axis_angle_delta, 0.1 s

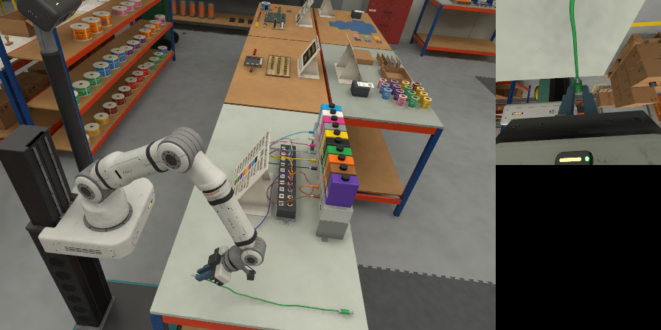R 426 -166 99, -72 0 -69, 1 -100 -1, 14. Base. Camera 568 -785 1066, -2 78 -62, 99 8 7

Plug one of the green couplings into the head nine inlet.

position: 0.7 0.5 3.7; rotation: 0.00 -0.87 0.48 5.2; gripper: 0.0
base: 0.0 0.0 0.0
